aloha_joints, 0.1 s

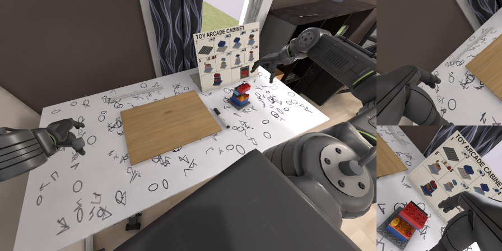R joints 103 104 -100 85 101 -58 -24, 390 -620 898, -1 0 -100, 100 3 -1, 81, tips 12 -11 103, 20 89 105, 5 90 106, -8 34 56, -18 33 50. L joints 109 50 -115 133 42 -65 89, 478 121 904, 17 -3 -99, -97 17 -17, 81, tips 12 8 104, 20 -86 105, 5 -87 105, -9 -34 55, -18 -33 50. Torso joints 621. Base. Head -33 55. Camera 113 -41 1281, 48 -32 -82, -55 -84 0
[1.906, 0.872, -2.013, 2.330, 0.740, -1.137, 1.555, 1.00, 0.012, 0.008, 0.104, 0.020, -0.086, 0.105, 0.005, -0.087, 0.105, -0.009, -0.034, 0.055, -0.018, -0.033, 0.050, 1.800, 1.815, -1.747, 1.489, 1.758, -1.013, -0.424, 1.00, 0.012, -0.011, 0.103, 0.020, 0.089, 0.105, 0.005, 0.090, 0.106, -0.008, 0.034, 0.056, -0.018, 0.033, 0.050, 0.621, 0.000, 0.000, 0.000, -0.578, 0.953]

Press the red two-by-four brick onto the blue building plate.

[1.905, 0.872, -2.013, 2.330, 0.739, -1.137, 1.555, 1.00, 0.013, 0.008, 0.104, 0.020, -0.085, 0.105, 0.005, -0.087, 0.105, -0.009, -0.034, 0.055, -0.018, -0.033, 0.050, 1.805, 1.847, -1.718, 1.476, 1.770, -1.057, -0.466, 1.00, 0.013, -0.011, 0.104, 0.020, 0.089, 0.105, 0.005, 0.090, 0.105, -0.008, 0.034, 0.056, -0.018, 0.033, 0.050, 0.621, 0.000, 0.000, 0.000, -0.578, 0.953]
